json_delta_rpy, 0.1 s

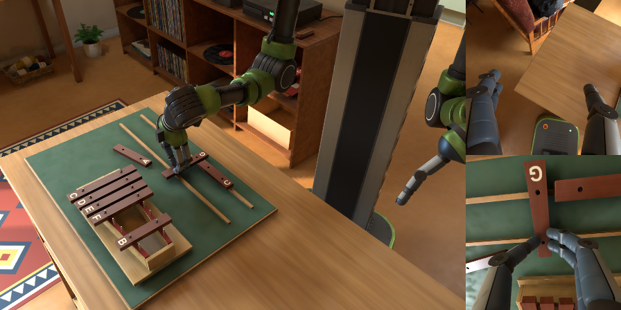R 464 -365 46, -1 -1 -100, 32 95 -1, 9, tips 0 -12 144, 12 13 146, -12 14 146. L 491 260 237, 59 6 -81, 10 -100 0, 126, tips 0 75 145, 12 -74 147, -12 -74 147. Base. Camera 1075 168 752, -66 -38 -65, -50 86 0

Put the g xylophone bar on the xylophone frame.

{"right": {"position": {"x": 0.0, "y": 0.0, "z": 1.0}, "grip": 0.00, "thumb": {"thumb_x": 0.0, "thumb_y": 1.0, "thumb_z": -1.0}, "index": {"index_x": 0.0, "index_y": -1.0, "index_z": 0.0}, "middle": {"middle_x": 0.0, "middle_y": -1.0, "middle_z": -1.0}}}
